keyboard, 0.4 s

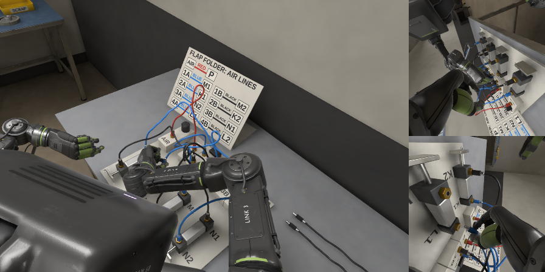R -106 726 579, 61 59 53, -66 0 75, 2, tips 16 35 124, 17 58 125, 6 45 62, -10 44 56, -22 42 51. L -317 650 582, 73 34 60, -64 0 77, 11, tips 15 -28 124, 15 -66 125, 6 -43 74, -10 -40 66, -21 -39 60. Base. Camera 826, 4 71 70, 100 -6 0

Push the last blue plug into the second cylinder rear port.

R> x2
